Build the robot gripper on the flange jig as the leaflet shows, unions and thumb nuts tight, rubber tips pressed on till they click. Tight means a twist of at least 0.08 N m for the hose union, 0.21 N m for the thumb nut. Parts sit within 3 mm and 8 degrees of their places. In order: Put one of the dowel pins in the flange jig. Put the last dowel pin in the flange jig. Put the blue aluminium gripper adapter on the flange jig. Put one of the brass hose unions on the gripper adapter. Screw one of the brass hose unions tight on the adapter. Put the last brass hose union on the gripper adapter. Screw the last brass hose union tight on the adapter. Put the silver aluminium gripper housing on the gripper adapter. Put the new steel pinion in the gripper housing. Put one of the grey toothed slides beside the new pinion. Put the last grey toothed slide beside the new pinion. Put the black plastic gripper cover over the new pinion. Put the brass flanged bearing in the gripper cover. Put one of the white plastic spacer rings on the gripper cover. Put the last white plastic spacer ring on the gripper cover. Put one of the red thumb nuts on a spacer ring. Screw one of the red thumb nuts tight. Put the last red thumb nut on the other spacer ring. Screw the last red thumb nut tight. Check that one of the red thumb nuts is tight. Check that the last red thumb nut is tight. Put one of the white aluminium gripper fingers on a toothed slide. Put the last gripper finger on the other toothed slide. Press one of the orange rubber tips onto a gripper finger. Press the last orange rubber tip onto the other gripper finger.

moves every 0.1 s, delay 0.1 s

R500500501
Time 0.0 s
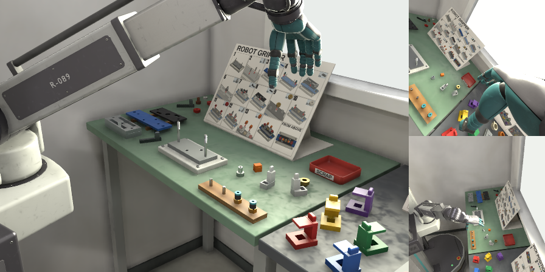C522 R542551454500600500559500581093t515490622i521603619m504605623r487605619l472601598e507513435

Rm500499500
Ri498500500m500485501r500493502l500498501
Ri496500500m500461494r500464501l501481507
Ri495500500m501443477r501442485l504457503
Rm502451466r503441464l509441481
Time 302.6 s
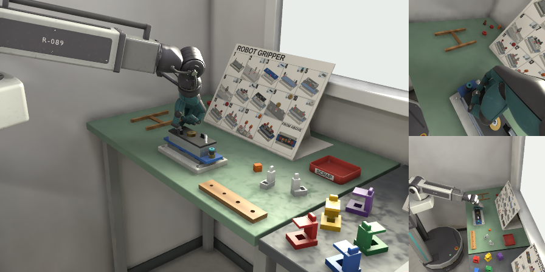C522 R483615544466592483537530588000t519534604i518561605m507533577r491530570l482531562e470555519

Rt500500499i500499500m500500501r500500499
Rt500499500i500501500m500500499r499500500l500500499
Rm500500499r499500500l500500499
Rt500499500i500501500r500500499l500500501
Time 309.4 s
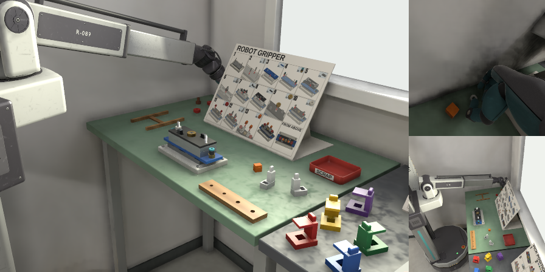C522 R534629651507596528597500477011t517526604i517569606m506536587r491531578l482532570e488576622

R500514500
R500507500
hold
hold
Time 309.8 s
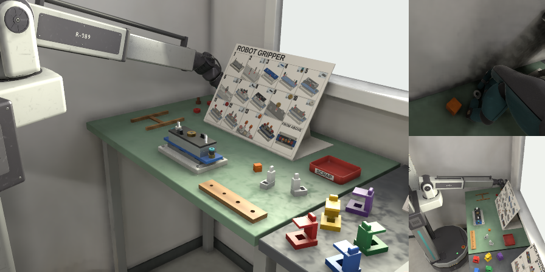C522 R534633652507596528597500477011t517526604i517569605m506536587r491531578l482532570e488579622

R500502500
R500502500500499500500
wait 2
Rt500501500i500499500
Rt500504500i500496500
hold
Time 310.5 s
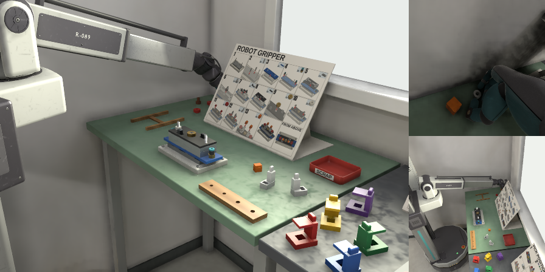C522 R534633651507596528597499478010t517527604i517568605m506536587r491531578l482532570e488579622

R500502500t500504500i500496500
Ri501496500
Rt500502500i501496500
Rt500502500i501496499
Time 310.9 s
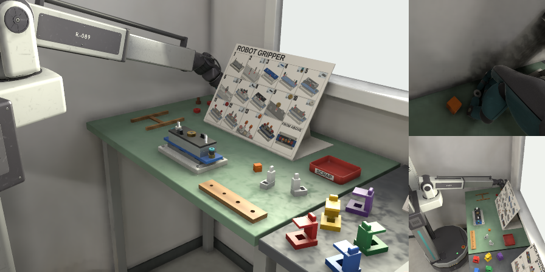C522 R534633652507596528597500478003t518531604i518563604m506536587r491531578l482532570e488579622

Rt499503500i500496499
Rt500499500i500499500
R501501500t500501499i500498499m500499497r501499497l501500498
R501498500m500498496r501499496l502499496
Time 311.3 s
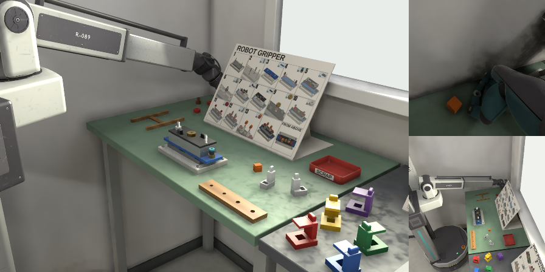C522 R534634652507596528597500478002t518532603i519561604m506536587r491531578l482532570e488579622

R501494500t500503500i500497499m500498496r500499496
R501490500m500498496r500499496l501499496
R501489501m500499496r500499496
R500490501501501501500t500501499r500499496
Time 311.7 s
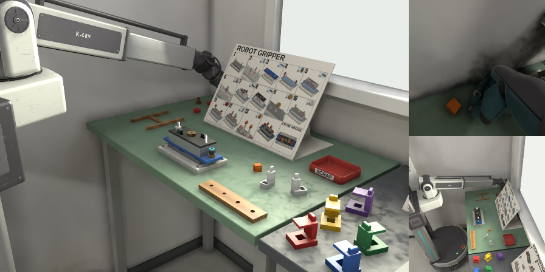C522 R534631652507596528597500478000t518533604i519560604m506533581r492530574l483531565e488576622

R500491501m500500498r500500497
R500494500500500500500t500502499m500500498
hold
hold
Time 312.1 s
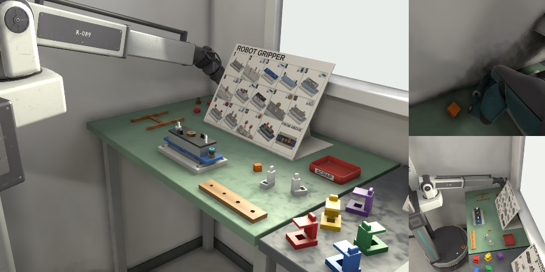C522 R534628652506596529597500477000t518533604i519560604m507533578r492529571l483531563e488574622

hold
R492495496499498500500
R481489492497496499500
R467486487495494498500
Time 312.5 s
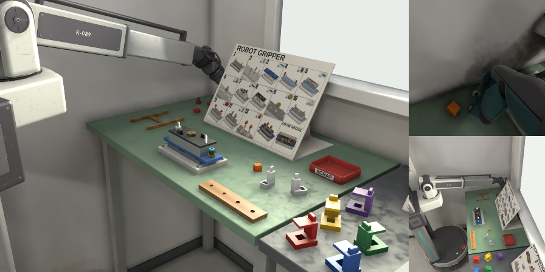C522 R532626651506596528598500479000t518534605i519560604m507533578r492529571l483531563e484572620

R457486482494492497500
R452486476494490497500
R452485469494488498500t499502497
R458486462496485499500
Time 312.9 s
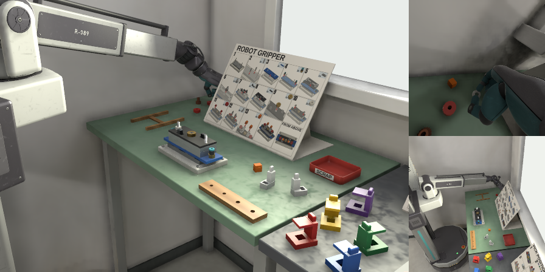C522 R511619640507598519600494494000t518534605i519560604m507533578r492529571l483531563e465566609

R466486454497483500500
R478488445498481503500t500503498i501497499r500500498
R488490440499480505500m500500499r500500497l500501500
R496492437500480505500m500500498l501500499
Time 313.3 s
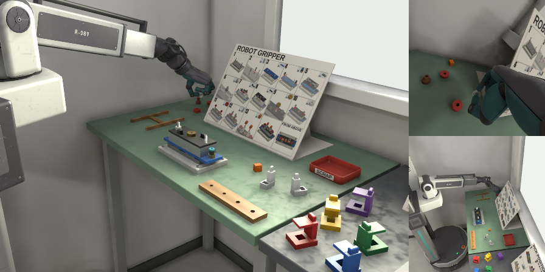C522 R499614618500598518598496522000t518534604i519560604m507533578r492529571l483531563e457560581

R500493438501479506500r500500497
R503495439500480507500r500500497
R505495439499480507500
R507495440499481506500
